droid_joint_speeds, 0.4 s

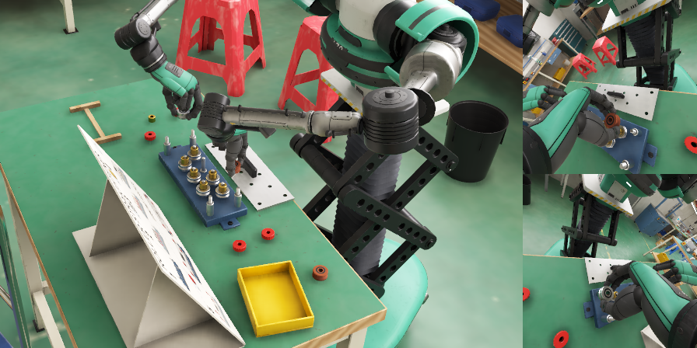R joints 86 43 -84 86 119 -93 -98, 447 -144 111, 0 0 -100, -78 63 0, 22, tips 15 27 124, 24 66 125, 7 63 125, -10 43 55, -22 42 51. L joints 101 40 -104 92 131 -75 -90, 429 87 110, 0 0 -100, 68 74 0, 23, tips 16 -26 124, 24 -64 125, 6 -65 125, -10 -42 56, -22 -41 51. Torso joints 245. Base. Camera 997 1160 1053, -40 -67 -62, -88 48 5

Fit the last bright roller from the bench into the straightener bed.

[0.03, -0.45, -0.01, -0.25, -0.09, -0.25, -0.30, 0.92, 0.000, 0.000, 0.000, 0.000, 0.000, 0.000, 0.000, 0.000, 0.000, 0.000, 0.000, 0.000, 0.000, 0.000, 0.000, 0.05, 0.54, -0.04, 0.42, -0.14, 0.35, 0.51, 0.92, 0.000, 0.000, 0.000, 0.000, 0.000, 0.000, 0.000, 0.000, 0.000, 0.000, 0.000, 0.000, 0.000, 0.000, 0.000, -0.001, 0.000, 0.000, 0.000]
